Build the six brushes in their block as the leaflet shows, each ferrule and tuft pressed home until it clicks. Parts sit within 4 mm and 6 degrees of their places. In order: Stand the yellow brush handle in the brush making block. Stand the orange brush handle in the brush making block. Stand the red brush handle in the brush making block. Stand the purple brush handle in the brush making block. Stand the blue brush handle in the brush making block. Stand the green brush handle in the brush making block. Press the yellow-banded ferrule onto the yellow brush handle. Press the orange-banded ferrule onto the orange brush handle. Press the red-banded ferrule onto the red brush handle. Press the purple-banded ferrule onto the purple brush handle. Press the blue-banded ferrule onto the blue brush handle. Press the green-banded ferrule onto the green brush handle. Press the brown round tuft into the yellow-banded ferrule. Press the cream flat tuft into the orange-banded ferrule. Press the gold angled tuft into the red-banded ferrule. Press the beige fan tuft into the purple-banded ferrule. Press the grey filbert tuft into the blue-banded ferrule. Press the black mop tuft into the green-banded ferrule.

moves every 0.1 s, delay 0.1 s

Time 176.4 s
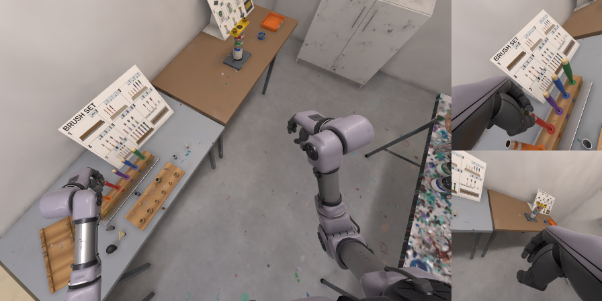C568 R560642321499600500479500598023t515527624i522566625m505566625r489540566l473538560e581648240 L376682294500600504545503411006t515466624i521444625m505446625r488457556l472460551e412644194 E486568

Lt501488496i499507497m500505497
Lt500497499i500502499m500502499
Lt500501500i500499500m500499500
hold
Lt500501500i500499500m500499500
Li500499500m500499500
Lt500503500i500497500m500497500
Lt500507500i501491500m500490500r500501503l500501503
Lt500509500i501489500m500487500r500501505l501502505
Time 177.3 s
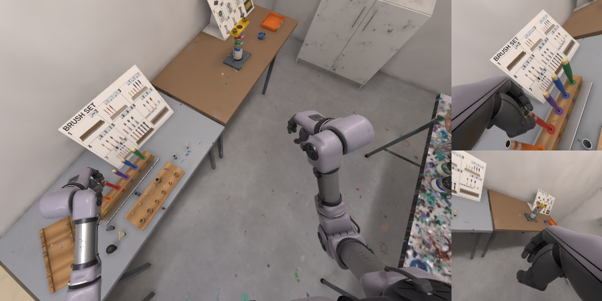C568 R560642321499600500479500598023t515527624i522566625m505566625r489540566l473538560e581648240 L376682294500600504545503411013t515469624i522441625m505442625r488457556l472460551e412644194 E486568

Lt500506500i501492500m500491500r500501505l501502507
Lt500502500r500501506
Lr500501505l500500504
L500498500r500501504l500500502
